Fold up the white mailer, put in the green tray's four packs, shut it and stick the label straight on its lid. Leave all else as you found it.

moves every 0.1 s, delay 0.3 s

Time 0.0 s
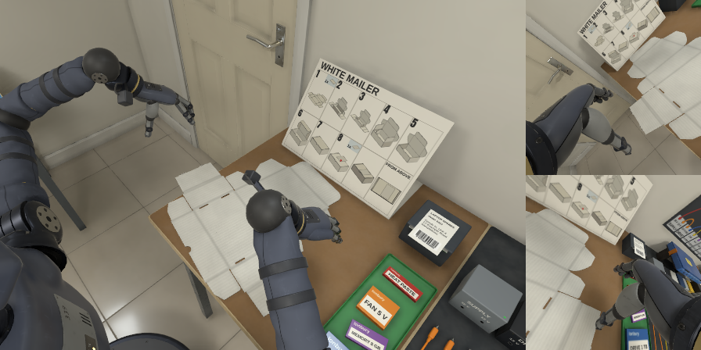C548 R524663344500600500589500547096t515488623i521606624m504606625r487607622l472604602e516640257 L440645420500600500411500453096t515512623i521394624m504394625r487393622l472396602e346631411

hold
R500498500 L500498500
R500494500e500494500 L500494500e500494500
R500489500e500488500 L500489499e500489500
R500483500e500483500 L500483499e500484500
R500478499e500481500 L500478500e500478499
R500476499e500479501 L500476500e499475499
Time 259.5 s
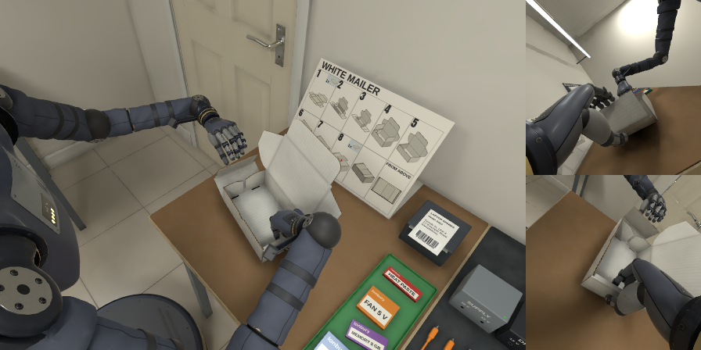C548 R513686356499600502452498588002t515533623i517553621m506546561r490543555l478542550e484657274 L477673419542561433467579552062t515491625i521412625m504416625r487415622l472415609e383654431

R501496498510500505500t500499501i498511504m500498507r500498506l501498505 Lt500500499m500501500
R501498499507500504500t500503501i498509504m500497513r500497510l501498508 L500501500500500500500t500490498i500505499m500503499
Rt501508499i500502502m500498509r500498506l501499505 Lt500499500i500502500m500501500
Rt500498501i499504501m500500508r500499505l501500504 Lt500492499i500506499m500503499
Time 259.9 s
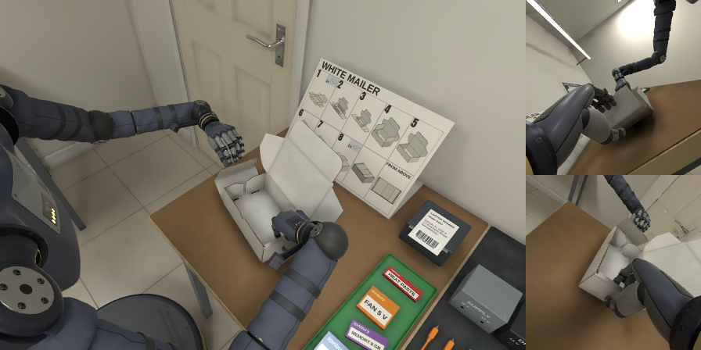C548 R513684356493599514453485587005t515530623i517554621m506546560r490543556l478541551e482658271 L476679420541560432468580551048t515485625i521422626m504423625r487422622l472421609e385655430

Rm500500502r500500502 Lt500503500i500499500m500499500
Rm500500502r500500502 Lt500502500
Ri500501501m500500501 Lt500504501
hold
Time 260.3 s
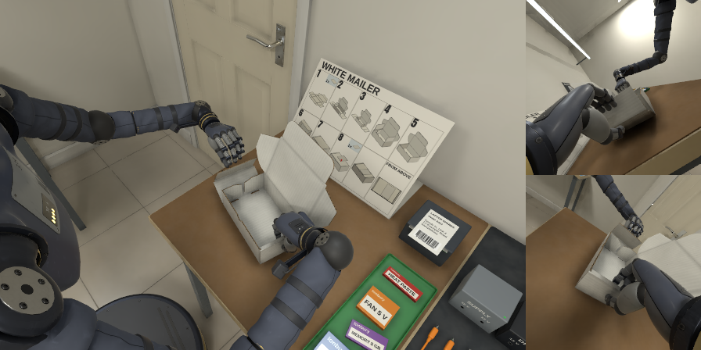C548 R513684356490598518453480586006t515532623i516563624m507543573r490540565l479539559e481658271 L476679420541560432468580551038t515479624i521426625m504425625r487423622l472421609e385655430

hold
L499500500
L498499500
L497498499
hold
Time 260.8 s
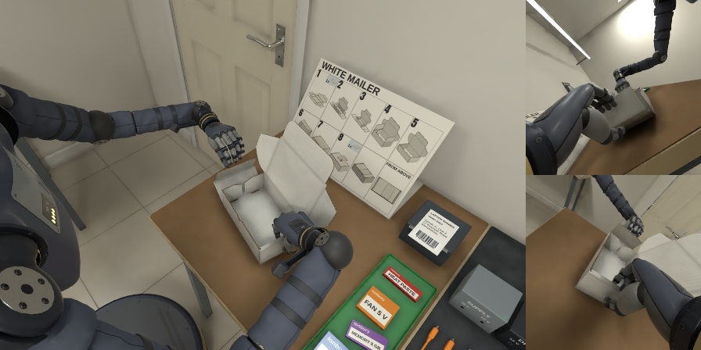C548 R513684356490598518453480586011t515528624i515565626m507543574r490540566l479539560e482658271 L476679420541560432468580551044t515482624i521424625m504423625r487423622l472421609e385655430

hold
hold
R496504497502501501500t500501500i500499500
R492508495504502502500t500504500i500496500
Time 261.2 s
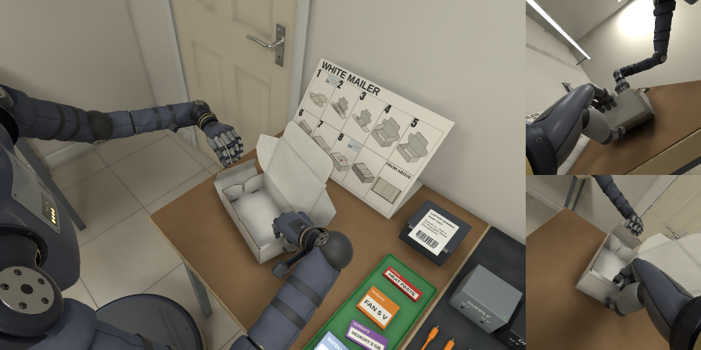C548 R513684356490598518453480586011t515528624i515565626m507543574r490540566l479539560e482658271 L475678420541560432468580551044t515482624i521424625m504423625r487423622l472421609e384655430

R494511495503502502500t501507499i501492498m499500500l500500499
R497514497t501516495i502483494m500500498r500500497l500500497
R498516498t503526490i505475489m500500497 L500501500
R498518498t504534483i506471484m500500498r500500497l501500497 L501502499
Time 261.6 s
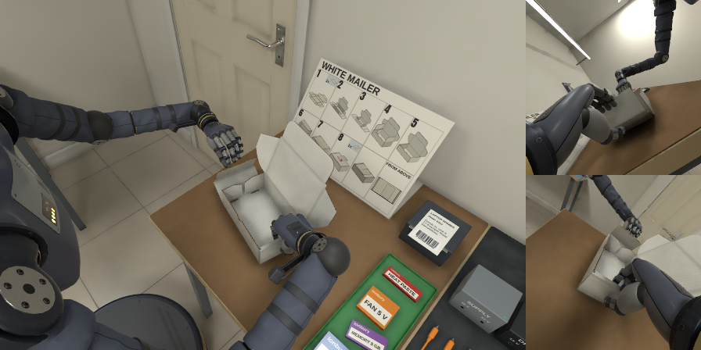C548 R511684355489597523455475586006t515531624i516561625m507544571r490540566l479539560e479660269 L475678420541560432468580551044t515482624i521424625m504423625r487423622l472421609e384655430

Rt504534483m500500498r500500497l501501498 L502505495500501500500
Rm500500498l501501498 L504509489500502500500
Rr500500497l500500498 L506506486500502500500
Rr500500497l500500498 L508499486e501502498
